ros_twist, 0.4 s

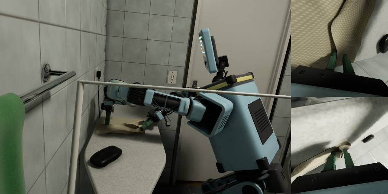R 400 325 905, 21 83 -53, -84 42 34, 25. L 561 453 906, -33 36 -87, -59 64 49, 21. Camera -317 1166 1374, 63 -74 -25, -74 -66 9

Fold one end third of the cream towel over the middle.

right_twist: {linear: {x: 0.005, y: -0.003, z: 0.006}, angular: {x: -0.01, y: 0.01, z: 0.00}}
right_gripper: {position: 0.046}
left_twist: {linear: {x: 0.006, y: -0.006, z: 0.007}, angular: {x: 0.00, y: 0.00, z: 0.00}}
left_gripper: {position: 0.040}
